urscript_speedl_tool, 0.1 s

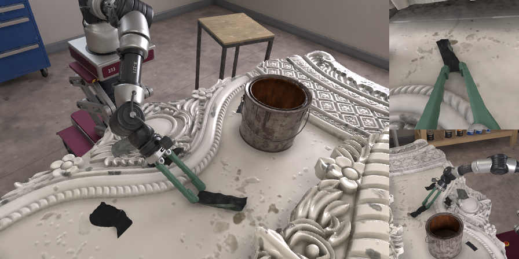R 24 628 444, 69 64 -35, -44 -1 -90, 27. Camera 1370, 2 67 74, 100 -3 0

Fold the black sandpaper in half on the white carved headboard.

speedl(in_tool([0.000, 0.000, 0.000, 0.00, 0.00, 0.00]), a=5)
rq_move(185)
